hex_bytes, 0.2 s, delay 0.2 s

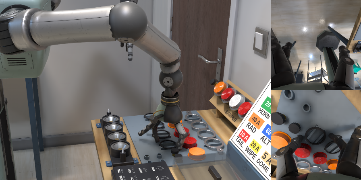R 115 626 1096, 0 100 0, -79 0 61, 70, tips 0 -45 145, 23 101 131, 0 43 147, -23 102 129. L -28 452 1605, 0 100 0, 11 0 -99, 126, tips 0 76 145, 23 -100 131, 0 -74 147, -23 -100 131. Base. Camera 646, 0 37 93, 100 -1 0

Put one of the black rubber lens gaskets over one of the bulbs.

8008008008008008008D180082B8008008008008007D6800800800800800800800800800800000800800800800800800800800800800800800800800800
